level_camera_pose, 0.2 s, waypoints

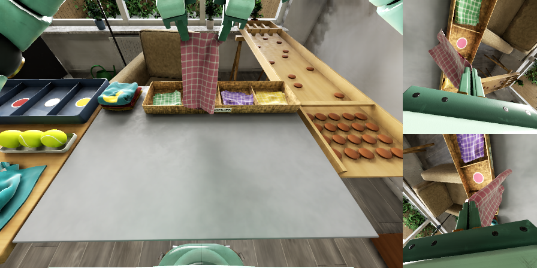R 58 114 430, -15 84 52, -8 51 -85, 2. L -45 113 427, 14 84 52, -10 -51 85, 2. Base. Head 0 52. Camera 1205, 0 78 62, 100 0 0
R515529358485584552492551415002 L489528357514584552490449585002 B500500500 E500500

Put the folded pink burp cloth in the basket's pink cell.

R515528362485582556491555417000 L489527362514582556489445583005
